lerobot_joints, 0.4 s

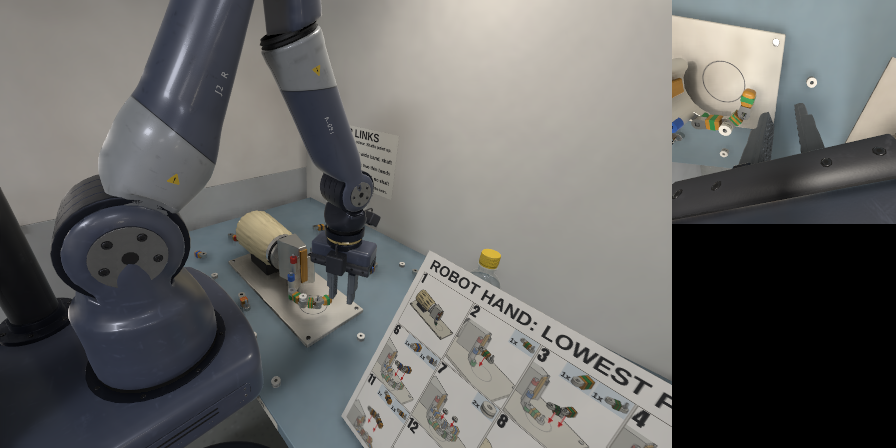R joints 6 36 119 0 25 -31, 366 -31 103, 0 0 -100, 42 -91 0, 27. Torso joints 577. Base. Camera 37 -369 500, 60 66 -46, 75 -66 3
{"j1.pos": 6.0, "j2.pos": 36.2, "j3.pos": 118.7, "j4.pos": 0.5, "j5.pos": 24.8, "j6.pos": -31.1, "grip.pos": 24, "t1.pos": 577.1, "forward.pos": 0.0, "left.pos": 0.0, "turn_left.pos": 0.0}

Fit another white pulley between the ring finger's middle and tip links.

{"j1.pos": 11.9, "j2.pos": 42.0, "j3.pos": 113.7, "j4.pos": 0.4, "j5.pos": 24.0, "j6.pos": 3.4, "grip.pos": 24, "t1.pos": 577.1, "forward.pos": 0.0, "left.pos": 0.1, "turn_left.pos": 0.0}
